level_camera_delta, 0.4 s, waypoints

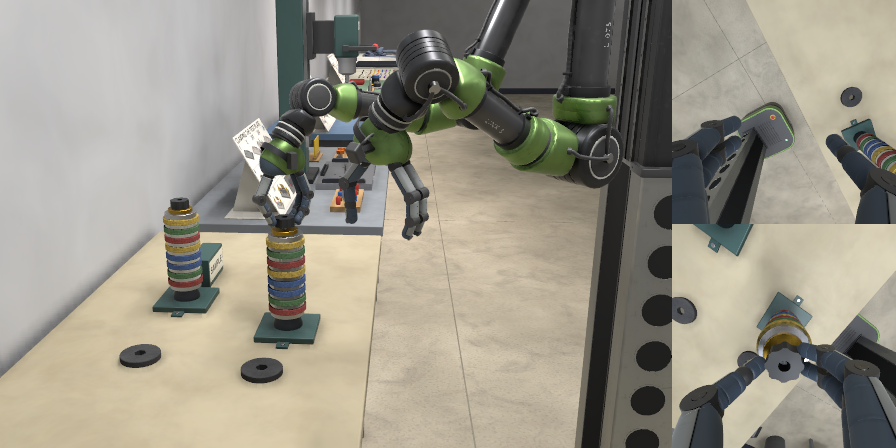R -104 389 1328, 0 100 -1, 83 0 56, 33, tips 0 -27 145, 12 23 147, -12 24 147. L 63 299 1000, 0 100 1, -79 0 62, 90, tips 0 54 145, 12 -53 146, -12 -53 147. Base. Camera 631, 0 29 96, 100 1 0

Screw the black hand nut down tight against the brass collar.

R499500499500501500518t500493500i500513499m500512499 L500500500500500500499t500500500i500500500m500500500 B500500500
